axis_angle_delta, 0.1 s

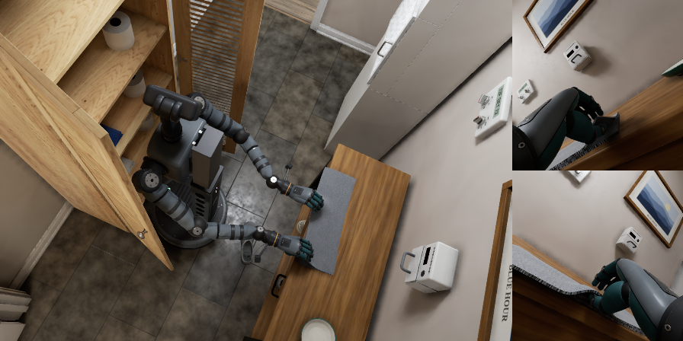R -594 -99 846, -83 4 -56, -56 3 83, 15, tips 15 32 124, 21 62 125, 4 63 125, -12 62 121, -28 63 109. L -628 147 846, -84 -3 -54, 54 2 -84, 16, tips 15 -32 124, 21 -62 126, 4 -63 125, -13 -62 122, -28 -63 109. Camera -346 549 2402, 4 -39 -92, -91 -39 13

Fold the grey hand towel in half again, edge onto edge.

right position: 1.5 0.0 -0.1; rotation: 0.06 -1.00 0.00 0.5; gripper: 2.7; thumb: 0.0 -0.9 0.0; index: 0.0 0.7 0.0; middle: 0.0 0.7 0.0; ring: 0.0 0.9 0.0; little: 0.0 0.9 0.0
left position: 1.6 -0.1 0.2; rotation: 0.05 -0.74 -0.67 0.7; gripper: 2.4; thumb: 0.0 0.6 0.0; index: 0.0 -0.5 0.0; middle: 0.0 -0.5 0.0; ring: 0.0 -0.6 0.0; little: 0.0 -0.6 0.0
